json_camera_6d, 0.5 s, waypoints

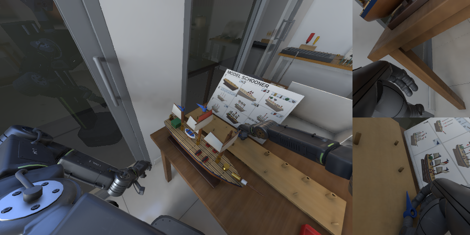R 377 111 700, -1 72 70, -1 -70 72, 4, tips 15 26 90, 16 48 91, 5 36 58, -9 34 53, -18 33 47. L -155 287 617, 3 66 75, -36 71 -61, 21, tips 13 -23 105, 19 -57 105, 5 -56 105, -8 -34 55, -18 -32 50. Base. Camera 1317, 0 -72 -69
{"right": {"position": [0.377, 0.111, 0.700], "rotation": [-1.000, 0.002, -0.014, -0.012, -0.697, 0.717], "gripper": 0.004, "thumb": [0.015, 0.026, 0.090], "index": [0.016, 0.048, 0.091], "middle": [0.005, 0.036, 0.058], "ring": [-0.009, 0.034, 0.053], "little": [-0.018, 0.033, 0.047]}, "left": {"position": [-0.155, 0.287, 0.617], "rotation": [0.934, 0.248, -0.258, -0.356, 0.707, -0.611], "gripper": 0.021, "thumb": [0.013, -0.023, 0.105], "index": [0.019, -0.057, 0.105], "middle": [0.005, -0.056, 0.105], "ring": [-0.008, -0.034, 0.055], "little": [-0.018, -0.032, 0.050]}, "base": [0.000, 0.000, 0.000]}

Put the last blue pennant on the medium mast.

{"right": {"position": [0.377, 0.099, 0.689], "rotation": [-1.000, 0.002, -0.014, -0.012, -0.697, 0.717], "gripper": 0.000, "thumb": [0.015, 0.029, 0.089], "index": [0.016, 0.045, 0.090], "middle": [0.005, 0.037, 0.054], "ring": [-0.008, 0.034, 0.050], "little": [-0.018, 0.035, 0.044]}, "left": {"position": [-0.155, 0.287, 0.617], "rotation": [0.934, 0.247, -0.258, -0.356, 0.707, -0.611], "gripper": 0.021, "thumb": [0.012, -0.023, 0.104], "index": [0.019, -0.057, 0.105], "middle": [0.005, -0.056, 0.105], "ring": [-0.008, -0.034, 0.056], "little": [-0.017, -0.032, 0.050]}, "base": [0.000, 0.000, 0.000]}
